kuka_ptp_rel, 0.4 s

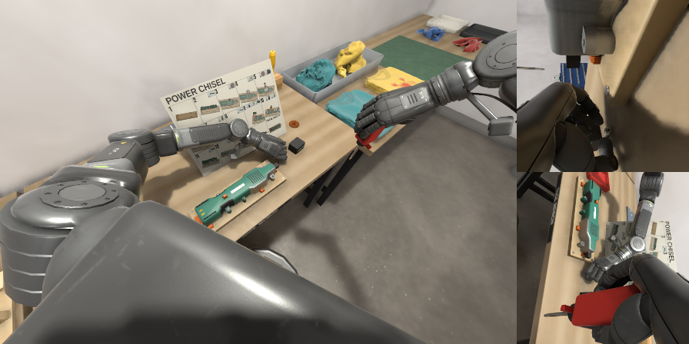R joints 87 36 -76 83 -63 78 94, 498 -92 253, 31 16 -94, -56 82 -5, 35, tips 5 20 124, 23 67 125, 4 73 126, -13 66 122, -28 63 109. L joints 46 47 -68 85 116 -32 -122, 522 154 7, 67 -25 -70, 29 95 -7, 9, tips 18 -30 106, 18 -64 108, 7 -44 74, -10 -40 66, -21 -39 59. Torso joints 374. Base. Head 26 57. Camera 57 31 592, 48 23 -84, 43 -90 0

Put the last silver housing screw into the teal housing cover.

R: GRIP(20.6)
L: PTP_REL {A1 -0.42, A2 0.10, A3 0.32, A4 -0.06, A5 0.16, A6 -0.10, A7 -0.46}
